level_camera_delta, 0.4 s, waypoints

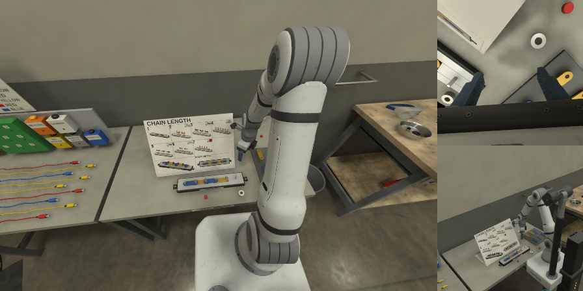R 135 630 476, -1 100 0, 58 1 81, 80. Base. Camera 1580, 0 77 64, 100 0 0

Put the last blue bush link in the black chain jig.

R559508656500447499500 B500500500
